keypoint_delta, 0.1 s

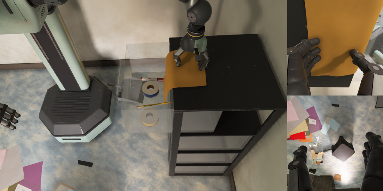R -562 622 354, 0 100 0, 100 0 -2, 126, tips 0 -75 145, 23 74 147, 0 74 147, -23 74 147. L 135 661 607, -3 100 1, -100 -3 2, 65, tips 0 42 145, 23 -41 146, 0 -41 147, -23 -41 147. Camera 1560, -6 82 57, 100 8 0

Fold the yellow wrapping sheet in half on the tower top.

R500500500 L504503495493500500502501500t500501500i500500500m500500500r500500500
